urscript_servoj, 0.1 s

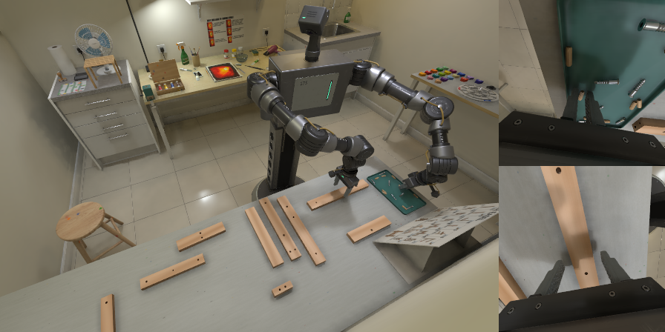R joints 82 -13 -108 77 -73 -4 81, 446 78 55, 0 0 -100, -99 -16 0, 68. L joints 85 32 -129 61 -69 27 -60, 496 422 21, -37 -1 -93, 2 -100 0, 14. Torso joints 785. Base. Camera 1021 -526 975, -67 15 -73, 24 97 -2
servoj([1.4345, -0.2306, -1.8812, 1.3402, -1.2677, -0.0657, 1.4190]) # right
rq_move(97) # right
servoj([1.4818, 0.5618, -2.2596, 1.0657, -1.2118, 0.4766, -1.0515]) # left
rq_move(222) # left
set_torso([0.785])
set_base([0.000, 0.000, 0.0000])

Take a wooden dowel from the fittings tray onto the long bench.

servoj([1.4812, 0.5608, -2.2603, 1.0633, -1.2116, 0.4778, -1.0526]) # left
rq_move(254) # left
